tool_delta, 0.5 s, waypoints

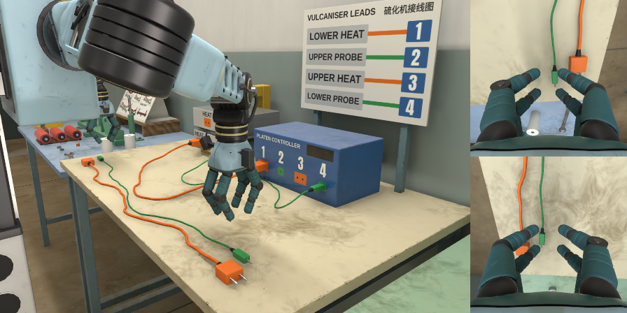R -9 289 671, 0 100 1, 75 0 66, 28, tips 19 -22 131, 19 22 131, -19 22 131, -19 -22 131. L -462 290 1293, 1 100 0, -86 1 -52, 25, tips 19 21 130, 19 -20 131, -19 -20 130, -19 20 131. Base. Camera 375, 0 27 96, 100 1 0

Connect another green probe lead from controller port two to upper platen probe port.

R480481542501499509499t500501500i500500500m500500500r500500500 L496516541500500490502t500501500i500499501m500499501r500501500 B500500500
